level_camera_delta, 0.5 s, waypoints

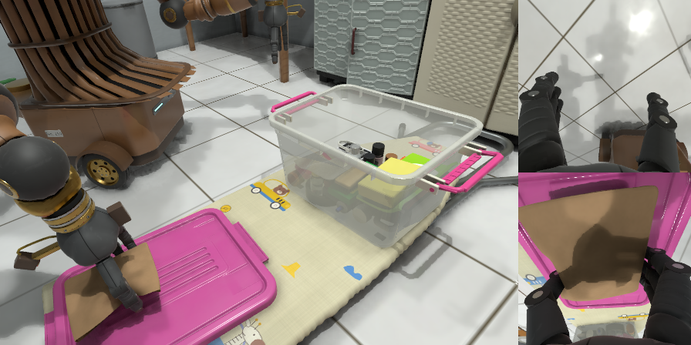R -258 419 333, 13 99 8, -51 0 86, 97, tips 0 -58 145, 23 56 147, 0 56 147, -23 57 147. L 34 292 1121, 0 100 0, -15 0 -99, 126, tips 0 76 145, 23 -74 147, 0 -74 147, -23 -74 147. Camera 539, -5 57 82, 100 9 0

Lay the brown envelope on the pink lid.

R496526498500500500501t500500500i500500500m500500500r500499500 L500501500
